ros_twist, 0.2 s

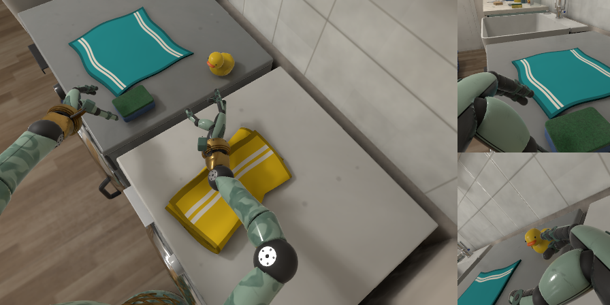R 605 -91 90, 56 82 -11, 82 -57 -6, 64, tips 12 17 105, 20 105 96, 4 80 96. L 572 128 89, 50 -45 -74, -67 -74 0, 81, tips 13 11 103, 18 -89 104, 3 -89 106. Camera 191 -200 710, 44 2 -90, 15 -99 6

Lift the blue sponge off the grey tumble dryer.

right_twist: {linear: {x: -0.170, y: 0.000, z: 0.028}, angular: {x: 0.02, y: -0.10, z: 0.61}}
right_gripper: {position: 0.064}
right_thumb: {thumb_x: 0.000, thumb_y: 0.000, thumb_z: 0.000}
right_index: {index_x: 0.000, index_y: 0.007, index_z: -0.007}
right_middle: {middle_x: 0.000, middle_y: 0.006, middle_z: 0.003}
left_twist: {linear: {x: 0.047, y: -0.026, z: -0.026}, angular: {x: 0.10, y: 0.09, z: 0.00}}
left_gripper: {position: 0.081}
left_thumb: {thumb_x: 0.000, thumb_y: 0.000, thumb_z: 0.000}
left_index: {index_x: 0.000, index_y: 0.000, index_z: 0.000}
left_middle: {middle_x: 0.000, middle_y: 0.000, middle_z: 0.000}
